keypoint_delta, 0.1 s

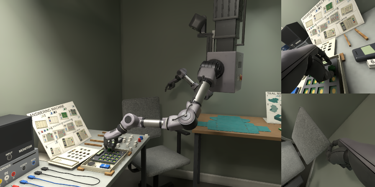R 309 286 2120, 0 100 0, -83 0 55, 0, tips 33 78 94, 26 110 121, 5 40 64, -11 37 59, -27 36 54. L -190 503 1216, -15 99 6, 99 15 1, 10, tips 15 -29 124, 22 -64 126, 5 -43 68, -11 -40 61, -27 -38 56. Base. Camera 543, 0 14 99, 100 1 0

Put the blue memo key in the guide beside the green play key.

R500500500t500500500i500500500m500500500r500500500l500500500 L500500500504500500495499500t501500500i500499500m500500504r500500504l500501503 B500500500
